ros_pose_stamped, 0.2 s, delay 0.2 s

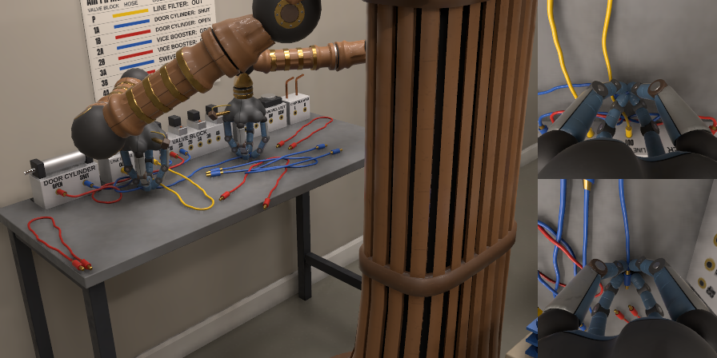R 666 -115 19, 0 0 -100, 60 -80 0, 18, tips 0 -13 180, 16 1 180, 0 24 178, -23 0 178. L 664 241 33, 0 0 -100, -71 70 0, 2, tips 0 12 178, 12 -1 179, -3 -9 178, -11 2 180. Base. Camera -835 1109 766, 69 -60 -40, -67 -74 -4
right_pose: {position: {x: 0.6658, y: -0.1153, z: 0.0189}, orientation: {x: -0.949, y: -0.317, z: -0.001, w: 0.002}}
right_gripper: {position: 0.0175}
right_thumb: {thumb_x: 0.0000, thumb_y: -0.0133, thumb_z: 0.1797}
right_index: {index_x: 0.0163, index_y: 0.0010, index_z: 0.1797}
right_middle: {middle_x: -0.0001, middle_y: 0.0238, middle_z: 0.1784}
right_ring: {ring_x: -0.0226, ring_y: 0.0000, ring_z: 0.1784}
left_pose: {position: {x: 0.6645, y: 0.2411, z: 0.0328}, orientation: {x: -0.387, y: 0.922, z: 0.000, w: 0.002}}
left_gripper: {position: 0.0016}
left_thumb: {thumb_x: 0.0000, thumb_y: 0.0124, thumb_z: 0.1783}
left_index: {index_x: 0.0120, index_y: -0.0010, index_z: 0.1786}
left_middle: {middle_x: -0.0031, middle_y: -0.0088, middle_z: 0.1782}
left_ring: {ring_x: -0.0111, ring_y: 0.0019, ring_z: 0.1797}
base: {forward: 0.0000, left: 0.0000, turn_left: 0.000}

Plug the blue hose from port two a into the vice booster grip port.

right_pose: {position: {x: 0.6650, y: -0.1189, z: 0.0335}, orientation: {x: -0.949, y: -0.316, z: 0.000, w: 0.001}}
right_gripper: {position: 0.0000}
right_thumb: {thumb_x: 0.0000, thumb_y: 0.0039, thumb_z: 0.1698}
right_index: {index_x: -0.0066, index_y: 0.0001, index_z: 0.1660}
right_middle: {middle_x: -0.0001, middle_y: 0.0045, middle_z: 0.1680}
right_ring: {ring_x: -0.0036, ring_y: 0.0000, ring_z: 0.1679}
left_pose: {position: {x: 0.6644, y: 0.2403, z: 0.0323}, orientation: {x: -0.385, y: 0.923, z: 0.000, w: 0.001}}
left_gripper: {position: 0.0000}
left_thumb: {thumb_x: 0.0000, thumb_y: -0.0147, thumb_z: 0.1590}
left_index: {index_x: -0.0275, index_y: 0.0000, index_z: 0.1475}
left_middle: {middle_x: -0.0001, middle_y: 0.0287, middle_z: 0.1469}
left_ring: {ring_x: 0.0310, ring_y: -0.0002, ring_z: 0.1463}
base: {forward: -0.0001, left: -0.0001, turn_left: -0.001}
